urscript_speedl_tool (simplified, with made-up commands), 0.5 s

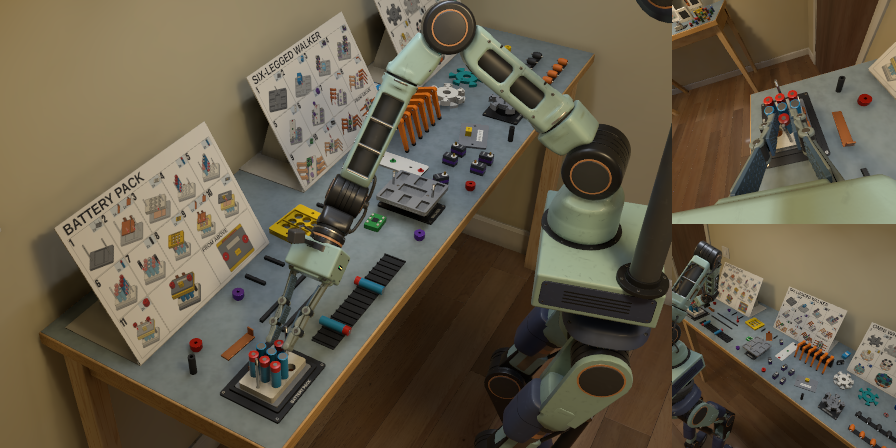R -88 1089 1074, -40 61 -68, -86 1 51, 22. Base. Camera 1173, 0 61 79, 100 -1 0

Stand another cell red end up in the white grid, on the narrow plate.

speedl(in_tool([0.033, -0.001, -0.026, 0.00, 0.00, 0.00]), a=5)
rq_move(216)
set_base([0.000, 0.000, 0.000])
